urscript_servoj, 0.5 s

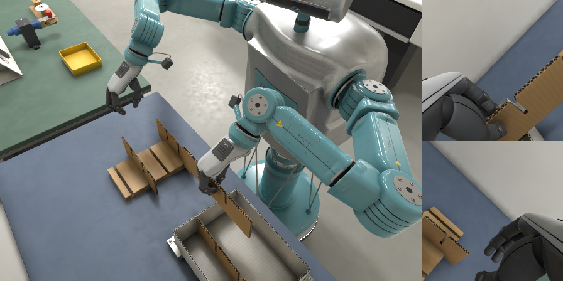R joints 114 43 -88 110 -110 79 -116, 556 -159 175, -1 0 -100, 100 9 -1, 25, tips 15 27 124, 21 67 125, 4 67 125. L joints 111 51 -78 127 68 -96 76, 491 196 192, 3 3 -100, -100 -8 -3, 2, tips 16 -38 124, 22 -54 126, 4 -54 125. Torso joints 232. Base. Camera 701 521 811, -34 -54 -77, -85 53 0
servoj([1.9827, 0.7584, -1.5370, 1.9205, -1.9271, 1.3872, -2.0325]) # right
rq_move(188) # right
set_thumb([0.015, 0.027, 0.124]) # right
set_index([0.021, 0.067, 0.125]) # right
set_middle([0.004, 0.067, 0.125]) # right
servoj([1.9352, 0.8883, -1.3681, 2.2126, 1.1817, -1.6694, 1.3296]) # left
rq_move(251) # left
set_thumb([0.016, -0.038, 0.124]) # left
set_index([0.022, -0.054, 0.126]) # left
set_middle([0.004, -0.054, 0.125]) # left
set_torso([0.232])
set_base([0.000, 0.000, 0.0000])

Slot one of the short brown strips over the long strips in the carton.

servoj([1.9059, 0.4367, -1.5829, 1.6976, -2.0428, 1.3629, -1.9134]) # right
rq_move(187) # right
set_index([0.021, 0.068, 0.125]) # right
servoj([1.8705, 1.2585, -1.3144, 2.2811, 1.1996, -1.5367, 1.0508]) # left
rq_move(254) # left
set_thumb([0.016, -0.047, 0.121]) # left
set_index([0.021, -0.048, 0.123]) # left
set_middle([0.004, -0.052, 0.124]) # left
set_base([0.000, 0.000, 0.0001])
